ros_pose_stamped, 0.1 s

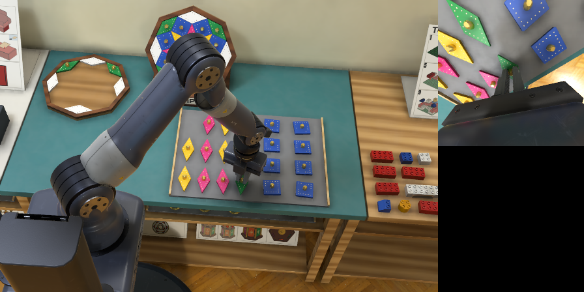R 308 -361 37, 0 0 -100, -39 -92 0, 10. Base. Camera -560 -291 1296, 61 0 -79, 5 -100 4
pose: {position: {x: 0.3083, y: -0.3614, z: 0.0369}, orientation: {x: -0.980, y: 0.199, z: 0.001, w: 0.001}}
gripper: {position: 0.0105}
base: {forward: 0.0000, left: 0.0000, turn_left: 0.000}

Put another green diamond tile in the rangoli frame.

pose: {position: {x: 0.3105, y: -0.3546, z: 0.0534}, orientation: {x: -0.981, y: 0.195, z: 0.001, w: 0.001}}
gripper: {position: 0.0000}
base: {forward: 0.0001, left: 0.0000, turn_left: 0.000}
